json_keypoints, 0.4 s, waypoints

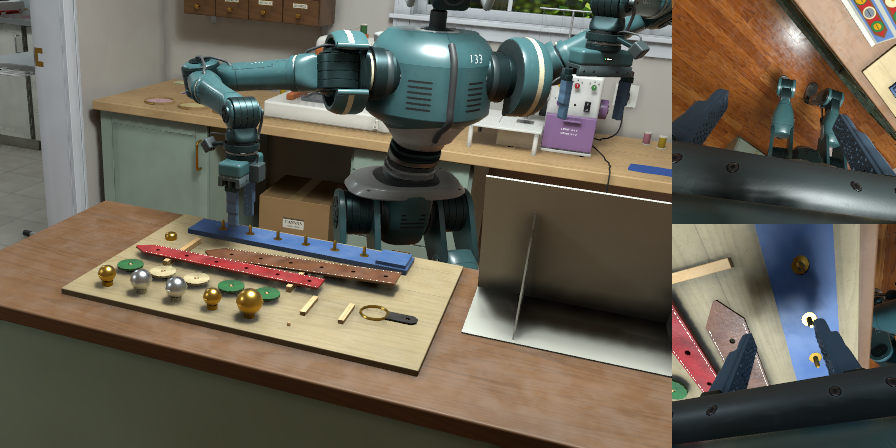R 222 -453 73, 1 1 -100, -85 53 0, 61. L 363 203 322, 0 0 -100, 0 -100 0, 110. Base. Camera 1588 -613 581, -90 24 -35, 23 97 6
{"right": {"points": [221.4, -454.4, 193.3, 256.5, -474.5, 73.3, 188.2, -431.5, 73.3]}, "left": {"points": [363.3, 203.5, 442.0, 363.6, 138.5, 322.0, 363.4, 268.5, 322.0]}, "base": [0.0, 0.0, 0.000]}

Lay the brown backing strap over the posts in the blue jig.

{"right": {"points": [349.5, -373.7, 181.8, 387.5, -390.2, 62.2, 319.2, -347.2, 61.8]}, "left": {"points": [363.5, 203.7, 441.9, 363.7, 138.7, 321.9, 363.5, 268.7, 321.8]}, "base": [-0.2, 0.1, 0.000]}
